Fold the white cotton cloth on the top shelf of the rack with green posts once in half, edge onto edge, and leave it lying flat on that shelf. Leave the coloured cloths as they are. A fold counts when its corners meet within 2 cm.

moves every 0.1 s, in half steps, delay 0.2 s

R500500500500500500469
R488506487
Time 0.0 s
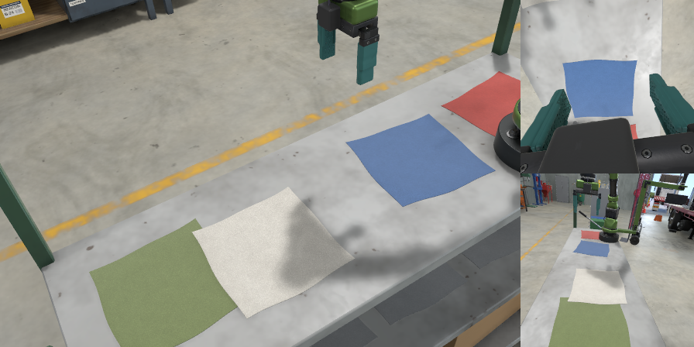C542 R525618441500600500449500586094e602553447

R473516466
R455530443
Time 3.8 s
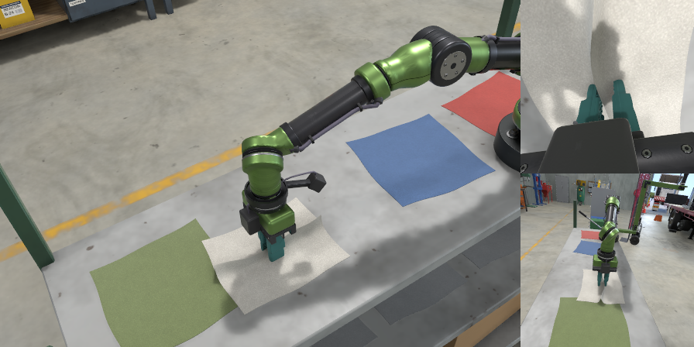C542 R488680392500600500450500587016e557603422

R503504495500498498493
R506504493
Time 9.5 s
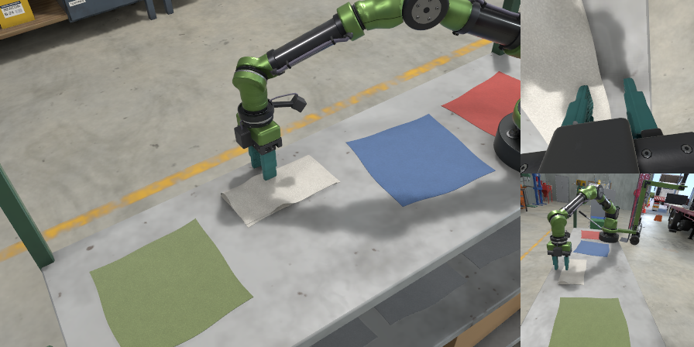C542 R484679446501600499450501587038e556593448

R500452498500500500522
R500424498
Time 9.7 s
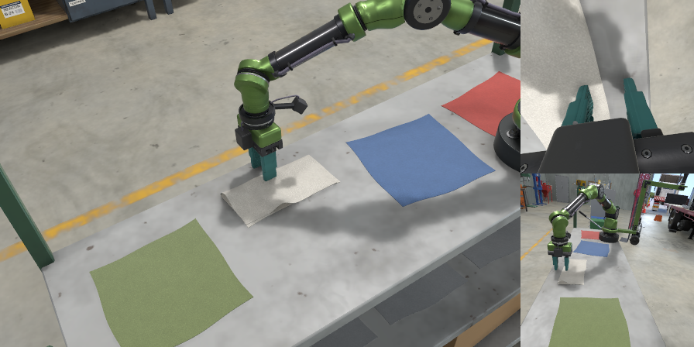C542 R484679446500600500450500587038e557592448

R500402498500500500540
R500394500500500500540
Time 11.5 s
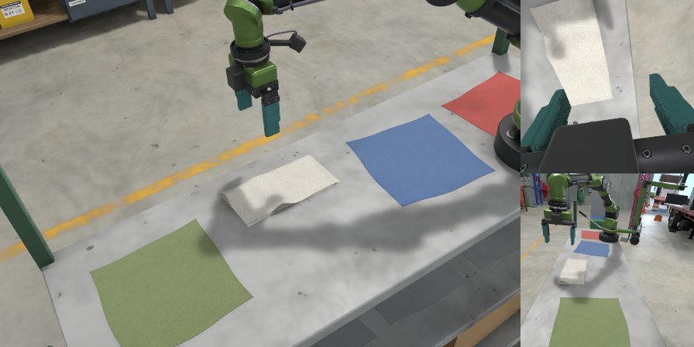C542 R484646446500600500450500587094e562583447

done
